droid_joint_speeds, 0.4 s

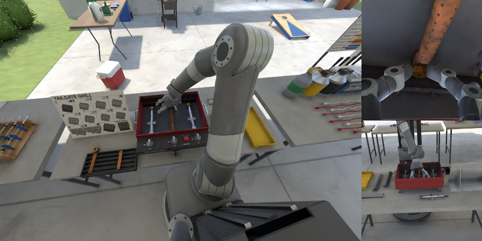R joints 26 26 34 122 -47 16 -56, 617 56 97, 41 9 -91, -8 99 7, 20, tips 0 -27 175, 30 95 176, 0 17 174, -30 94 177. Torso joints 655. Base. Head -15 55. Camera 9 138 774, 55 -15 -82, -26 -97 0

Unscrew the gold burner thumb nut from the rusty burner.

[0.00, 0.00, 0.00, 0.00, 0.00, 0.00, 0.00, 0.85, 0.000, 0.000, 0.000, 0.000, 0.000, 0.000, 0.000, 0.016, 0.004, 0.000, 0.000, 0.000, 0.000, 0.000, 0.000, 0.000, 0.00, 0.00]
